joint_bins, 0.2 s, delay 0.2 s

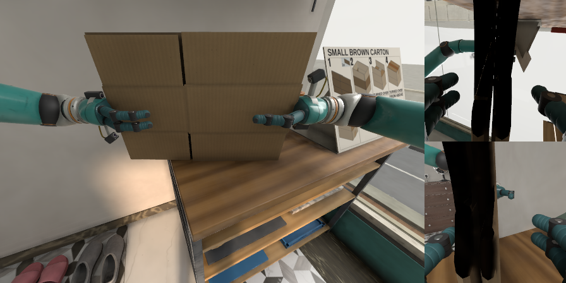R joints 40 40 -26 71 139 -69 -3, 510 -116 141, 6 100 0, 100 -6 0, 84, tips 0 -51 145, 12 50 147, -12 50 146. L joints 69 50 -86 56 11 75 -32, 523 116 140, -6 -100 0, 100 -6 0, 84, tips 0 51 146, 12 -50 147, -12 -50 147. Torso joints 480. Base. Head -3 32. Camera 198 -5 256, 85 -4 -53, -5 -100 0

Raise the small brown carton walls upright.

128 128 128 128 128 128 128 175 128 128 128 128 128 128 128 128 128 128 128 128 130 128 126 128 174 128 128 128 128 128 128 128 128 128 128 128 128 128 128 128
